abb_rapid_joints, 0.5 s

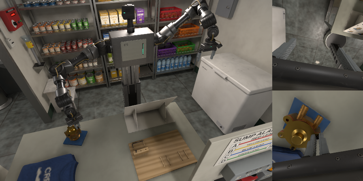R joints 68 64 -90 80 -68 -6 80, 460 -550 119, 0 0 -100, -42 91 0, 9. L joints -6 131 3 115 -66 35 126, 371 518 482, 0 0 -100, 0 -100 0, 110. Torso joints 940. Base. Camera 1245 -259 1023, -76 18 -63, 26 97 -4
T_ROB_R: MoveAbsJ [67.8,64.4,-90.1,79.8,-68.4,-5.9,79.7], vmax, fine, tool0;
T_ROB_R: g_MoveTo 9.1;
T_ROB_L: MoveAbsJ [-5.9,131.4,3.5,114.8,-66.4,34.9,125.9], vmax, fine, tool0;
T_ROB_L: g_MoveTo 110.0;
Set_torso [940.1];
Set_base [0.0,0.0,0.0];

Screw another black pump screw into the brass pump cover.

T_ROB_R: MoveAbsJ [62.2,64.3,-81.0,78.7,-71.4,-8.1,143.1], vmax, fine, tool0;
T_ROB_R: g_MoveTo 7.8;
T_ROB_L: MoveAbsJ [-6.0,131.3,3.4,114.8,-66.3,34.8,125.9], vmax, fine, tool0;
